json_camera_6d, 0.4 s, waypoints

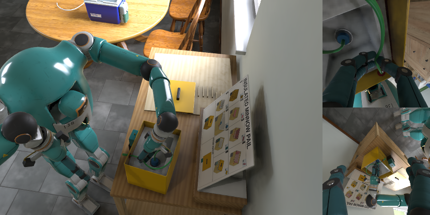R -261 154 805, 25 46 85, -60 -61 51, 126, tips 0 -75 146, 12 74 147, -12 74 147. L -74 206 1080, -41 66 63, -56 36 -74, 0, tips 0 8 147, 12 -8 148, -12 -8 147. Base. Camera 1942, 0 -64 -77
{"right": {"position": [-0.261, 0.154, 0.805], "rotation": [-0.758, 0.640, -0.129, -0.605, -0.614, 0.507], "gripper": 0.126, "thumb": [0.000, -0.075, 0.146], "index": [0.012, 0.074, 0.147], "middle": [-0.012, 0.074, 0.147]}, "left": {"position": [-0.074, 0.206, 1.080], "rotation": [0.717, 0.659, -0.227, -0.564, 0.357, -0.745], "gripper": 0.000, "thumb": [0.000, 0.008, 0.147], "index": [0.012, -0.008, 0.148], "middle": [-0.012, -0.008, 0.147]}, "base": [0.000, 0.000, 0.000]}

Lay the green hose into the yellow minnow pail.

{"right": {"position": [-0.261, 0.154, 0.805], "rotation": [-0.758, 0.640, -0.129, -0.605, -0.614, 0.507], "gripper": 0.126, "thumb": [0.000, -0.075, 0.146], "index": [0.012, 0.074, 0.147], "middle": [-0.012, 0.074, 0.147]}, "left": {"position": [-0.091, 0.202, 1.083], "rotation": [0.717, 0.660, -0.226, -0.563, 0.357, -0.745], "gripper": 0.000, "thumb": [0.000, 0.000, 0.144], "index": [0.012, -0.003, 0.146], "middle": [-0.012, -0.002, 0.145]}, "base": [0.000, 0.000, 0.000]}
